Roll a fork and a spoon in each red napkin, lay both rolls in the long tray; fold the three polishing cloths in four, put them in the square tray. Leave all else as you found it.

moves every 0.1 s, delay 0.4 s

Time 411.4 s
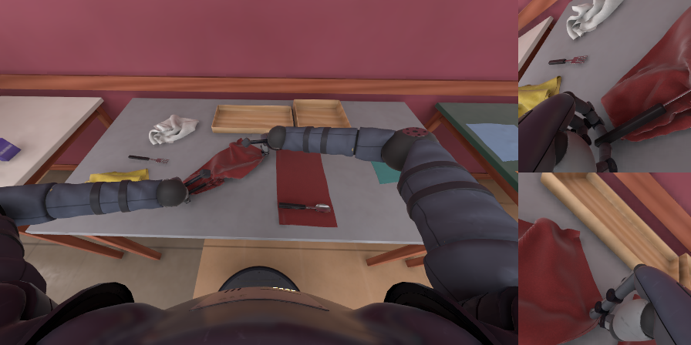C554 R505642378498600503485497599000t511546623i524546624m506565624r490543556l478542551e577570315 L427647328500600500562500422000t518465606i519445608m506455563r490458556l478458551e372571280 E500554

R501499505 L488500494500504500500
R501499505 L488500494500504500500
R502499506 L488500493500504500500
R502499506 L488501493500504500500
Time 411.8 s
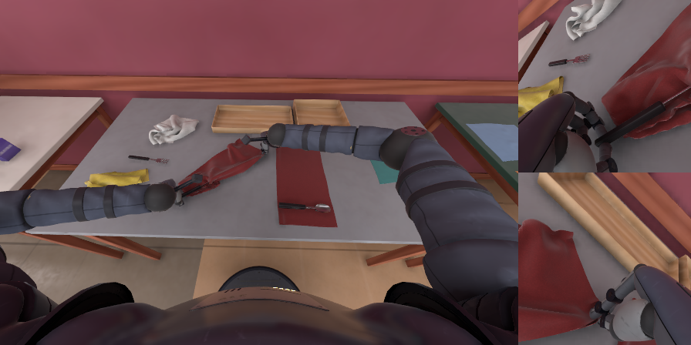C554 R504641380498600503485497599000t511546623i524546624m506565624r490543556l478542551e576569315 L422647325500600500557500418000t518465606i519445608m506455563r489457556l478458551e368568275 E500554

R501499505 L489501494500504500500
R501499504 L492500496
L494500497500501500500
L497500498
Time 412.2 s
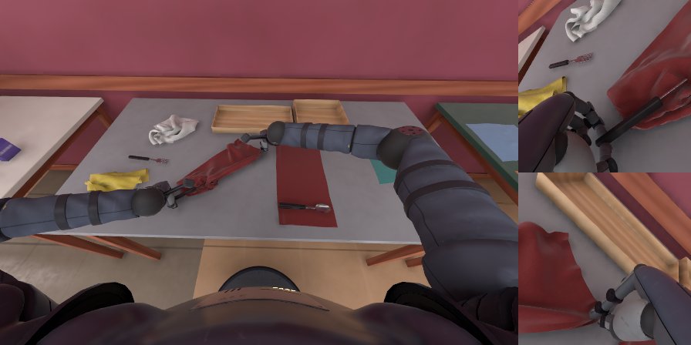C554 R504641382498600503485497599000t511546623i524546624m506565624r490543556l478542551e575569316 L418647323500600500552500414000t518465606i519445608m506455563r489457556l478458551e365565268 E500554

hold
hold
R500500500
hold
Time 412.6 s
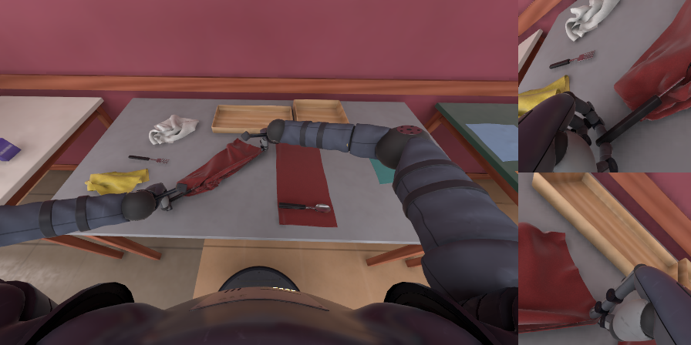C554 R504640384498600503485497599000t511546623i524546624m506565624r490543556l478542551e574569316 L414647322500600500548500412000t518465606i519445608m506455563r489457556l478458551e363563263 E500554

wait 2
L495500497500502500500
L489500494500505500500
L483500491500506500500
L480500489500507500500
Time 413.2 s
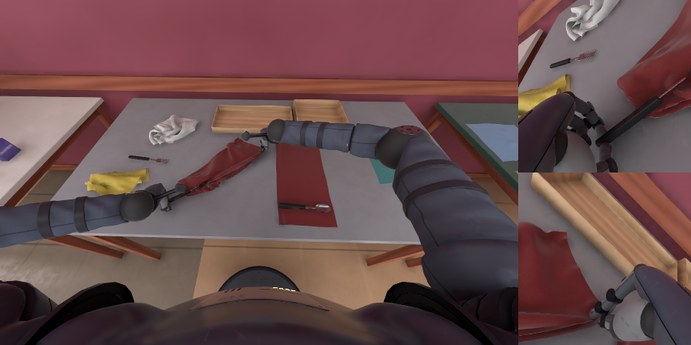C554 R504640384498600503485497599000t511546623i524546624m506565624r490543556l478542551e574569316 L414647321500600500548500412000t518465606i519445608m506455563r489457556l478458551e363563263 E500554

L479500489500507500500
L478501489500507500500
L479501489500508500500
L479500489500508500500t500495498i501506497
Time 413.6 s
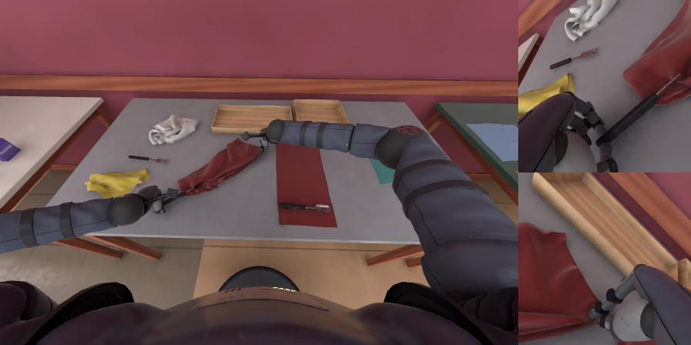C554 R504640384498600503485497599000t511546623i524546624m506565624r490543556l478542551e574569316 L409647319500600500542500409000t518465606i519445608m506455563r489457556l478458551e361561256 E500554

L478500491500507500500
L477501492500507500500
L478502493500507500500
L478502494500507500500
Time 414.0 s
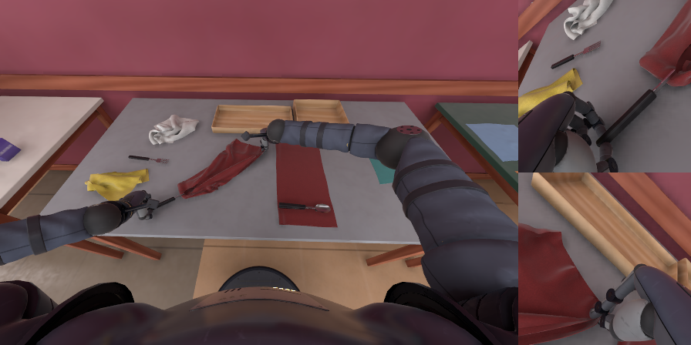C554 R504640384498600503485497599000t511546623i524546624m506565624r490543556l478542551e574569316 L399647314500600500531500405000t518465606i519445608m506455563r489457556l478458551e358556244 E500554

L477502493500507500500
L478501493500506500500e501493483
L483500495501505500500e502498488
L489501497501503500500
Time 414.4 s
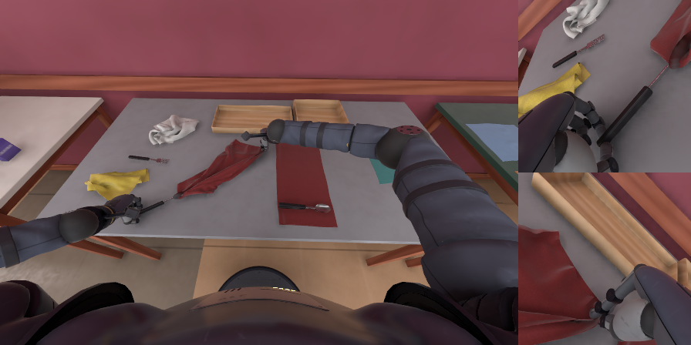C554 R504640384498600503485497599000t511546623i524546624m506565624r490543556l478542551e574569316 L390648311500600500521500402000t519465606i520445608m506455563r489457556l478458551e358551235 E500554

L493501498500502500500
hold
hold
hold
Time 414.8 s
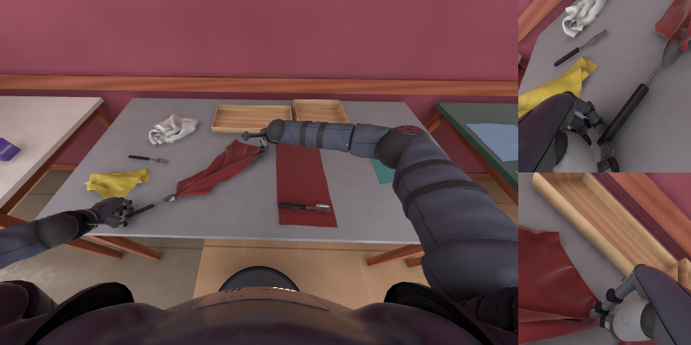C554 R504640384498600503485497599000t511546623i524546624m506565624r490543556l478542551e574569316 L382648309500600501513501401000t520465606i520445608m506455563r489457556l478458551e359548229 E500554

hold
Lt500498499i500503498
Lt500501500i500499500
Lt500502500i500498500
Lt500503500i500497500
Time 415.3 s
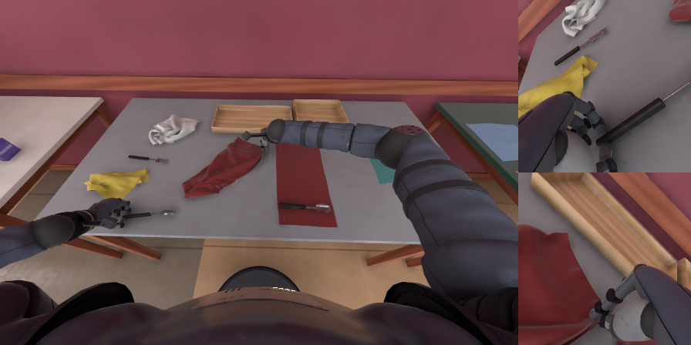C554 R504640384499600503485497599000t510546623i524546624m506565624r490543556l478542551e574569316 L381648308500600500511500401000t517465606i520446608m506455563r489457556l478458551e359548228 E500554

Lt500504500i500496500
Lt500507500i499490500m500501503r500501502l500501502
Lt500509501i498488500m500501507r500501504l501502503
Lt500506501m500502507r501503505l501502506
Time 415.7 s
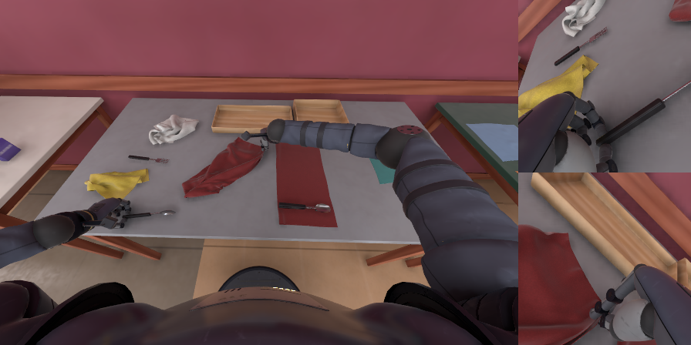C554 R504640384498600503485497599000t510546623i524546624m506565624r490543556l478542551e574569316 L381648308500600500511500401002t517467606i520444608m506455563r489457556l478458551e359548228 E500554

Lt500502500m500500506r500501506l500500504
Li499499500m500499505l500500503
Lr500499503l500500502
Lr500500502
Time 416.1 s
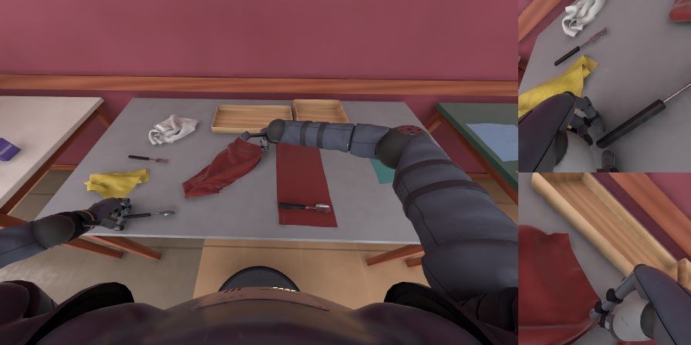C554 R504640384498600503485497599000t510546623i524546624m506565624r490543556l478542551e574569316 L381648308500600500511500401016t517476607i518432608m506457568r490459559l478460554e359548228 E500554

Lm500500501r500500502
Li500499500l501500501
hold
Ll501501501
hold
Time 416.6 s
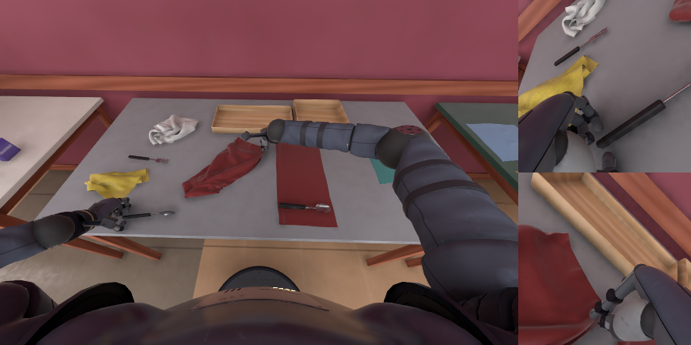C554 R504640384498600503485497599000t510546623i524546624m506565624r490543556l478542551e574569316 L381648308500600500511500401018t517476607i517430608m506456574r490460565l478460558e359548228 E500554

L500494501
L500485501i499500500
L501476502
L504469504
L509470509i500501500
L516477517500499500500i500501500
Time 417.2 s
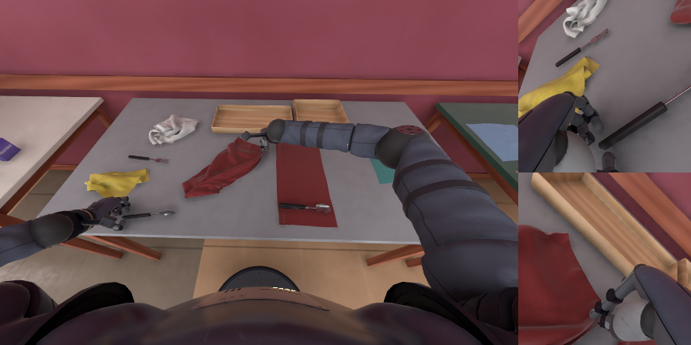C554 R504640384498600503485497599000t510546623i524546624m506565624r490543556l478542551e575569316 L381646309500600501511501401018t517476607i517430608m506456574r490460566l479461560e359547227 E500554

L521483522
L523486524
L524488524i500499500
L525488524500499500500
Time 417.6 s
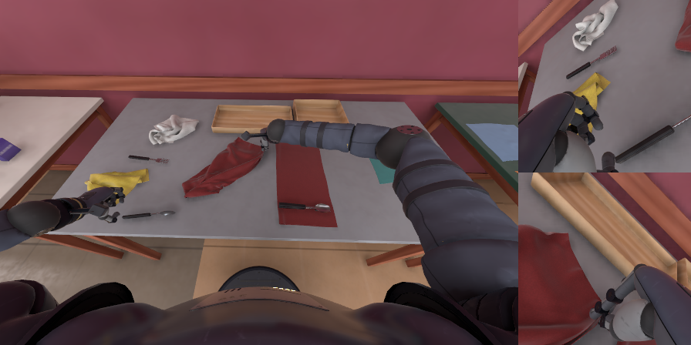C554 R504640384498600503485497599000t510546623i524546624m506565624r490543556l478542551e574569316 L384634312500600501511501401018t517476606i517430608m506456574r490460566l479461560e360543224 E500554

L524488524
L524488524
L524488524500499500500
L524487524
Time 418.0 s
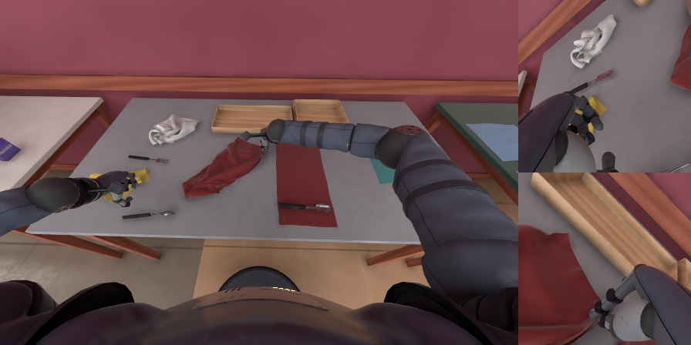C554 R504640384499600503485497599000t510546623i524546624m506565624r490543556l478542551e574569316 L394628322500600500512500401018t517476606i517430608m506456574r490460566l479461560e358548232 E500554

L524487524
L524488524500499500500
L520490520
L514493514
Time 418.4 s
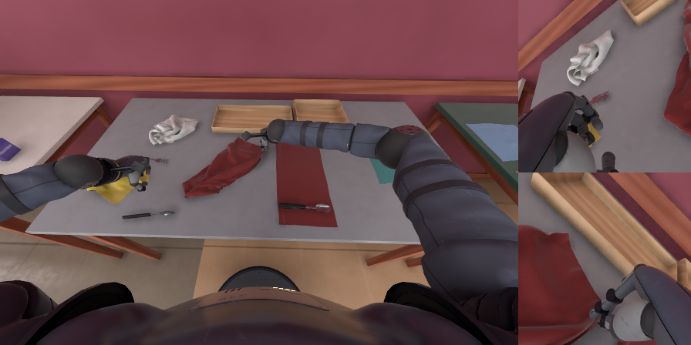C554 R504640384499600503485497599000t510546623i524546624m506565624r490543556l478542551e574569316 L405622333500600500514500401018t517476606i517430608m506456574r490460566l479461560e358554245 E500554

L508496508
hold
hold
hold
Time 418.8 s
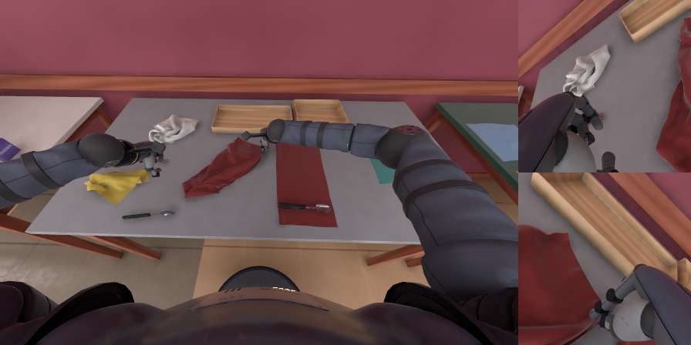C554 R504640384498600503485497599000t510546623i524546624m506565624r490543556l478542551e574569316 L414618342500600500515500401018t517476606i517430608m506456574r490460566l479461560e361559259 E500554

hold
Li500500501
Lt500503505i500496507m500500505
Lt501513514i501484515m499497523
L500499500t500525517i501472515m498475543
Lt499530510i505475508m499449543
Lt499522502i506483500m501443524
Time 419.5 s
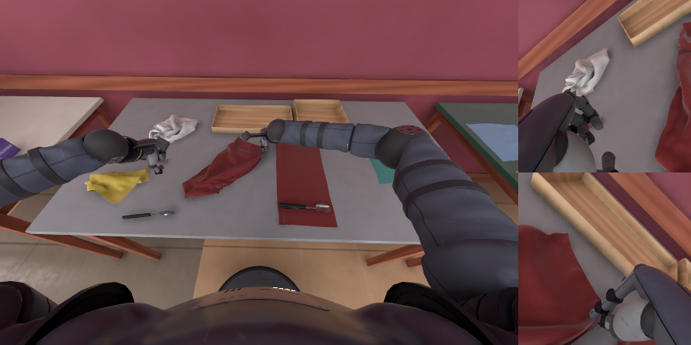C554 R504640384498600503485497599000t510546623i524546624m506565624r490543556l478542551e574569316 L416617344500600500515500401018t517476606i517429608m506456574r490460566l479461560e362560262 E500554

Lt498511499i505493499m502466505
Lt498504499m501484499
hold
hold
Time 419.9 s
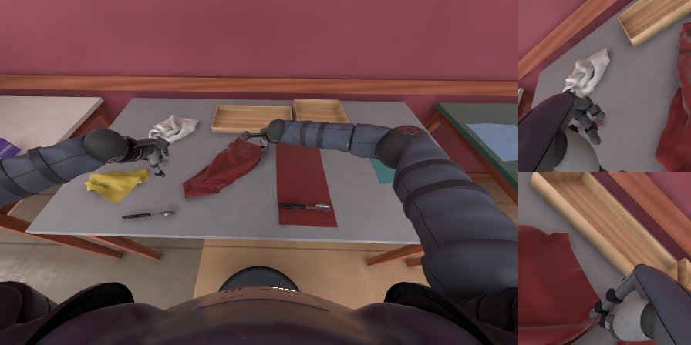C554 R504640384498600503485497599000t510546623i524546624m506565624r490543556l478542551e574569316 L416617344500600500515500401069t517501624i519401625m504432619r490460566l479461560e362559262 E500554

Lt500501500
hold
hold
hold
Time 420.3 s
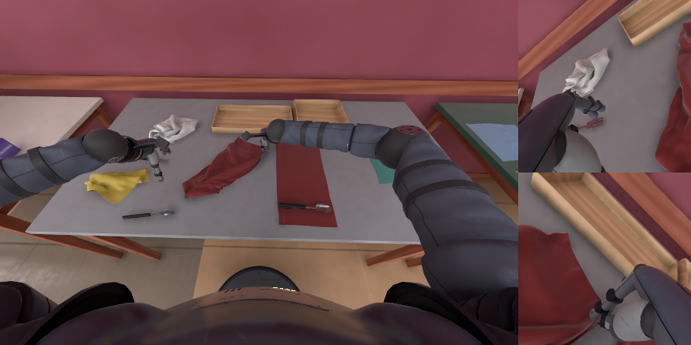C554 R504640384498600503485497599000t510546623i524546624m506565624r490543556l478542551e574569316 L416617344500600500515500401096t515511623i523394624m506395625r490460566l479461560e362559262 E500554

L508501508500498500500t500494501i500509501m500507500e504501513
L516502518500496500500t500488501i500516501m500513500e509503527
L523503526500494499500t500487501i500514500m500513500e515509536
L527504531500493499500t500487500i500512500m500512500
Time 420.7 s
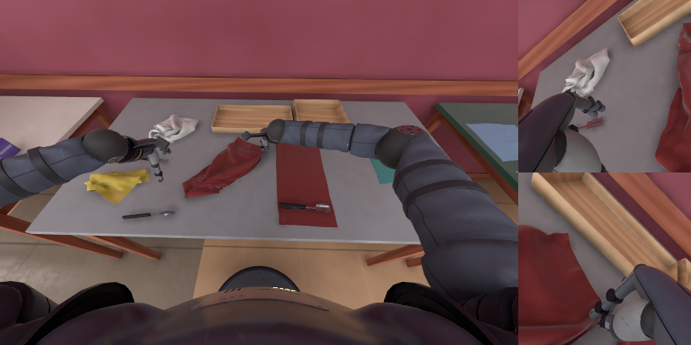C554 R504640384498600503485497599000t510546623i524546624m506565624r490543556l478542551e574569316 L416617344500600500515500401096t515513623i523394624m506394625r490460566l479461560e362559262 E500554

L528504532501493499500t500487500i500513500m500512500
L528503532501492499500t500487500i500512500m500512500
L529503532501492499500t500489500i500505500m500511500
L529503533501493499500t500496500i500503500m500505500
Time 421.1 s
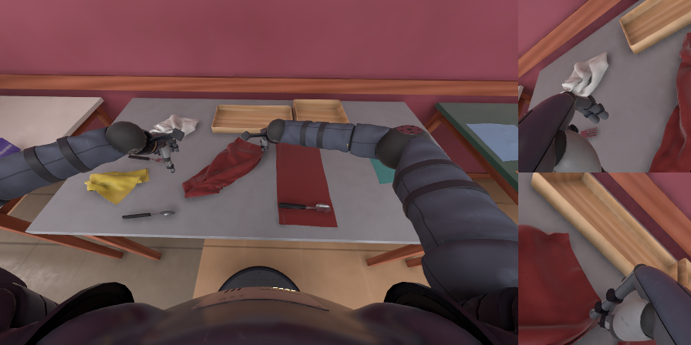C554 R504640384498600503485497599000t510546623i524546624m506565624r490543556l478542551e574569316 L423618352501600500522500402076t515500624i523410625m506407625r490460566l479461560e366561272 E500554

L528503533501493500500t500497500m500503500e533504534
L528503532501492500500t500499500
L529503532501492499500t501494500i500504500m500504500r500500498l500499498
L529504532501492499500t500499500i500501500m500501500r501500500l500499500
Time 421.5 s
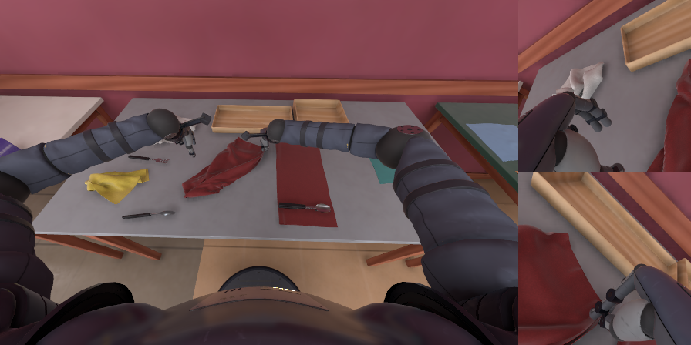C554 R504640384499600503485497599000t510546623i524546624m506565624r490543556l478542551e574569316 L436620367503600501533500406047t515485624i523422625m506422625r490460566l479461560e378567290 E500554

L529508530501491499500i500499500r500500501l500500501
L529513528501489499500r500500501
L529518526501487499500
L529520525501486500500
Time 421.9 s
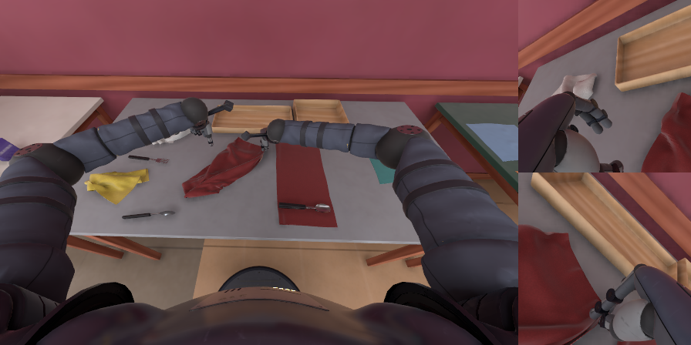C554 R504640384499600503485497599000t510546623i524546624m506565624r490543556l478542551e574569316 L449621382504600502544500410041t515481624i523426625m506425625r490460565l479461559e394569304 E500554

L529522524501485500500
L528521523502485500500
L521516518502489500500
L513510511501493500500
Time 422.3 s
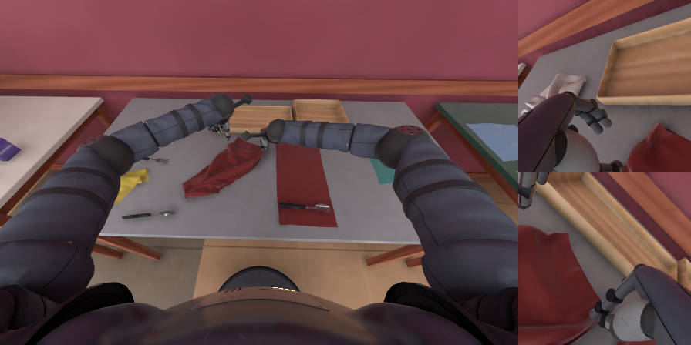C554 R504640384499600503485497599000t510546623i524546624m506565624r490543556l478542551e574569316 L462628394505600503559499420043t515483624i523424625m506424625r490460566l479461560e414573314 E500554

L505505505501496500500
hold
hold
hold
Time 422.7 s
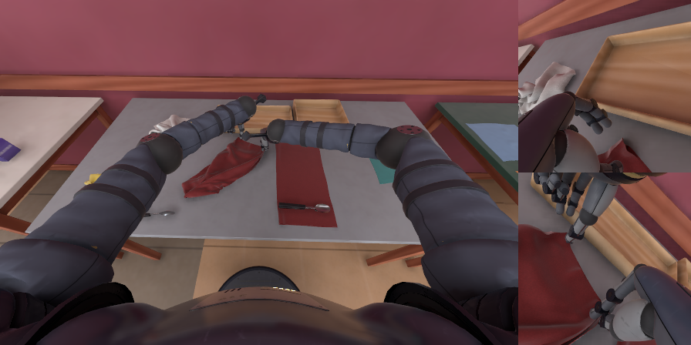C554 R504640384498600503485497599000t510546623i524546624m506565624r490543556l478542551e574569316 L472636403504600505574500432044t515483624i523424625m506424625r490460566l479461560e440575317 E500554

L501503500
L501506500
L500509500
L499510500
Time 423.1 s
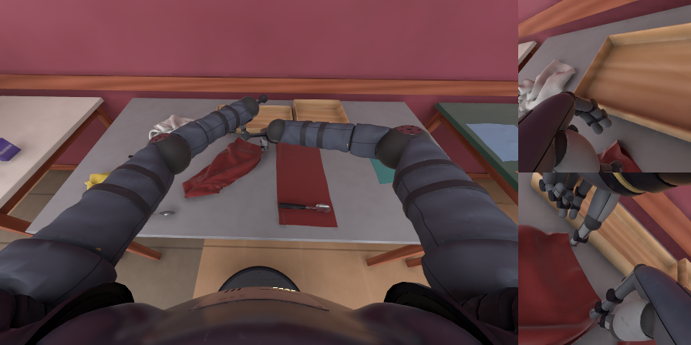C554 R504640384498600503485497599000t510546623i524546624m506565624r490543556l478542551e574569316 L474637404504600505575500434044t515483624i523424625m506424625r490460566l479461560e446575317 E500554

L499511500
L500510500
L500508499
L500505500
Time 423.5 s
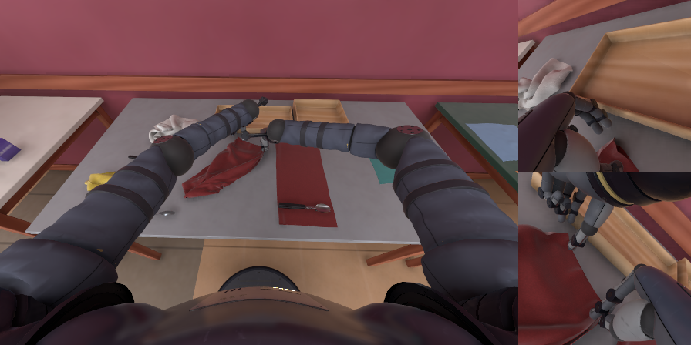C554 R504640384498600503485497599000t510546623i524546624m506565624r490543556l478542551e574569316 L474640404504600505575500434044t515483624i523424625m506424625r490460566l479461560e447576317 E500554

L500503500
Lm501499500
hold
hold
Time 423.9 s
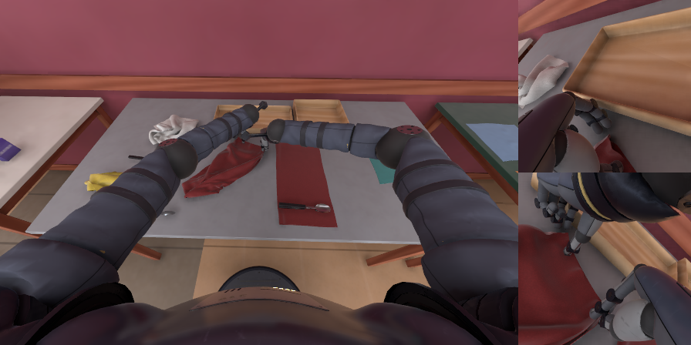C554 R504640384498600503485497599000t510546623i524546624m506565624r490543556l478542551e574569316 L474643404504600506575500434044t515483624i523424625m506425625r490460566l479461560e449578316 E500554

Lt500495500i500505500m500504500
hold
Li500505500m500504500
Lt501496500i500505500m500504500
Lt501496500i500505500m500504500
Li500505500m500504500
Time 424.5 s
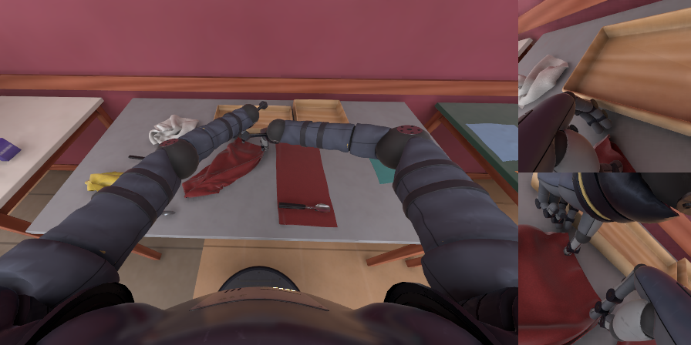C554 R504640384498600503485497599000t510546623i524546624m506565624r490543556l478542551e574569316 L474644404505600506575500434040t514481624i523426625m507426625r490460566l479461560e450578316 E500554

Lt500496500i500505500m500504500
Lt500496500i500505500m500504500
Lt500495500i500505500m500504500
Lt500495500i500505500m500504500
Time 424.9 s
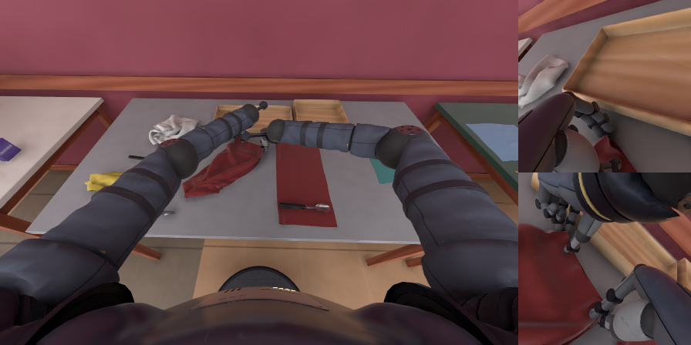C554 R504640384498600503485497599000t510546623i524546624m506565624r490543556l478542551e574569316 L474643404505600505575500434031t515478624i523433625m507431625r490460566l479461560e450578316 E500554

Lt500495500i500505500m500504500
Lt500495500i500505500m500504500
Lt500494500i500505500m500504500
Lt500494500i500505500m500504500
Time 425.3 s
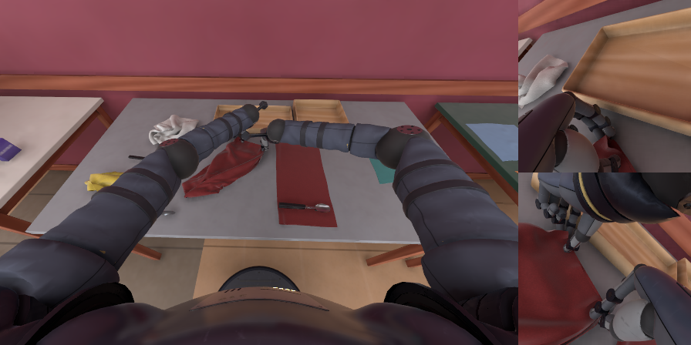C554 R504640384498600503485497599000t510546623i524546624m506565624r490543556l478542551e574569316 L474643404505600505575500434022t515475624i523439625m507436625r490460566l479461560e450578317 E500554

Lt500494500i500506500m500504501
Lt500493499i500506499m500505500
Lt500493499i500506498m500505500
Lt500493500i500504499m500505500
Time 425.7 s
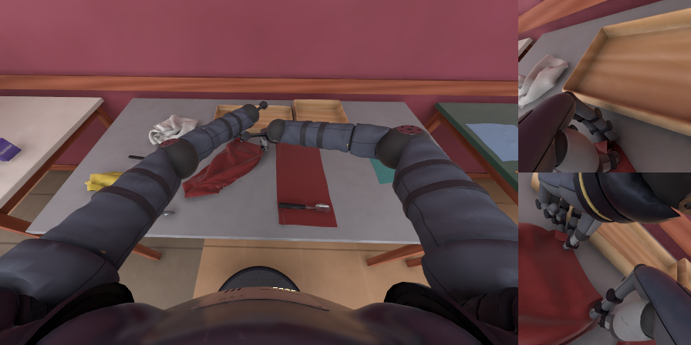C554 R504640384498600503485497599000t510546623i524546624m506565624r490543556l478542551e574569316 L474643404505600505575500434012t515470625i524445626m507441625r490460566l479461560e450578317 E500554

Lm500505500
Lt500497500m500505500
Lt501493498m499503499
Lt501488497i499503499m499505498r500500498l500500498
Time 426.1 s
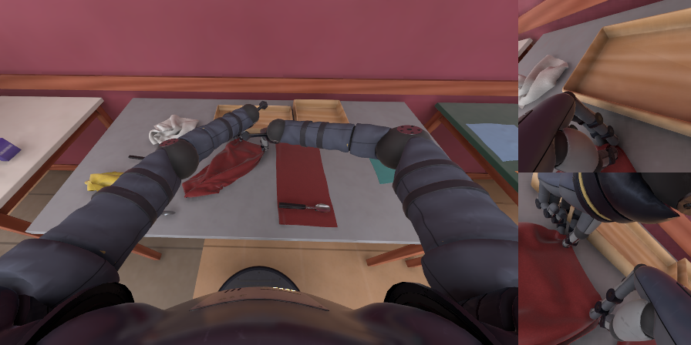C554 R504640384498600503485497599000t511546623i524546624m506565624r490543556l478542551e574569316 L474643404504600506575500434001t515465625i524452625m507447625r490460566l479461560e450578316 E500554

Lt501484495i498505498m499506497r500500497
Lr500500497l501500497
Lr500500497
L499502499r500500497l501499497
L498499498r500500497
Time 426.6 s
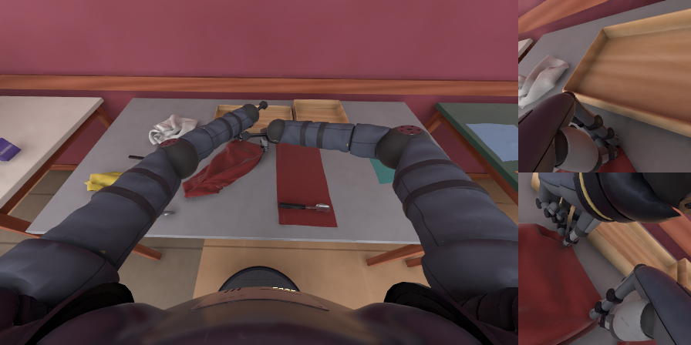C554 R504640384498600503485497599000t511546623i524546624m506565624r490543556l478542551e574569316 L474643404504600506575501434000t515463626i524453625m506449626r490460565l479461559e450578316 E500554

L498495498r500500497l500500498
L498491498r500500497l500500498e489494502
L498488497l500500498
L497488497r500499498l500499498
L497488497l500499498
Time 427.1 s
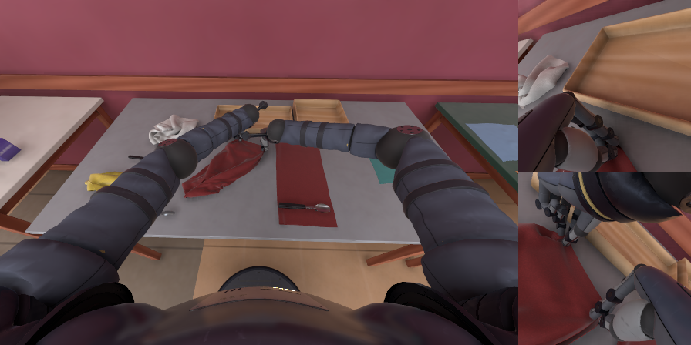C554 R504640384498600503485497599000t511546623i524546624m506565624r490543556l478542551e574569316 L474643404504600505575500434000t515462625i524453625m506449626r490460561l479460555e449578316 E500554

L497489497
L498491497r499499499l500499499
L499493498
L500496499r499499499
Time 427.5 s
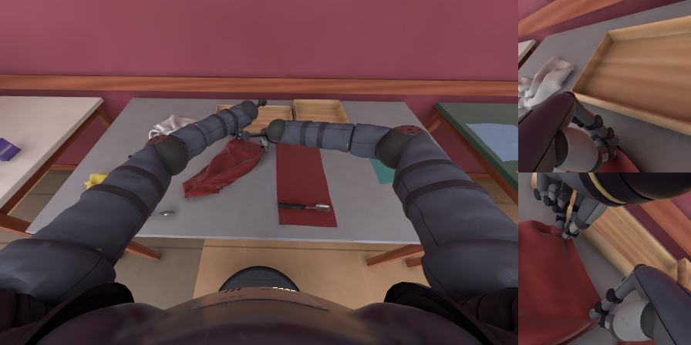C554 R504640384498600503485497599000t510546623i524546624m506565624r490543556l478542551e574569316 L473639403504600506575501434000t515462625i524453625m506449626r490460558l479460553e444576317 E500554

L500498500r500498499
hold
hold
hold
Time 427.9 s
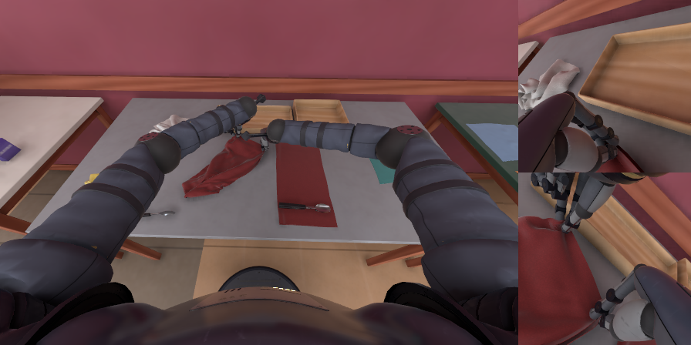C554 R504640384498600503485497599000t510546623i524546624m506565624r490543556l478542551e574569316 L472635401504600506575500434000t515462625i524453625m506449626r490458557l478458551e440575318 E500554

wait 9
R497491497501499501500e504493500 L496493495502504499500
R495482494502497501500e506488501 L491485489504507499500
R492473491503496501500 L485478484506510498500
R490468488503496502500 L484474481507512497500
